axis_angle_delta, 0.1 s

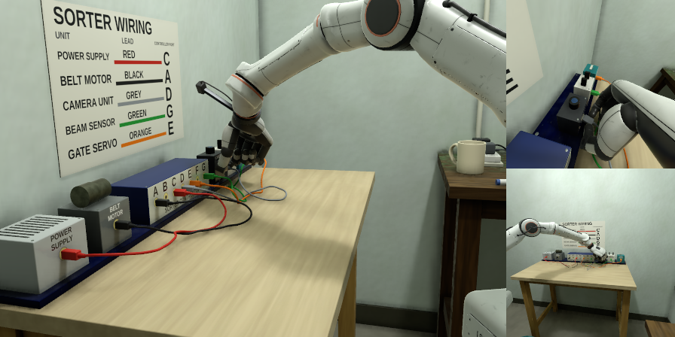R 464 -782 42, 36 -18 -91, -46 -89 0, 5, tips 25 46 155, 26 84 157, 9 61 105, -14 57 94, -30 55 85. Base. Camera 512 452 303, -9 -97 -20, -99 10 -3

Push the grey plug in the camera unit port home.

position: 0.0 0.0 0.0; gripper: 0.0; thumb: 0.1 1.5 -0.7; index: 0.2 -1.3 -0.8; middle: 0.0 0.0 -0.5; ring: 0.0 0.0 -0.4; little: 0.1 0.0 -0.4
base: 0.0 0.0 0.0
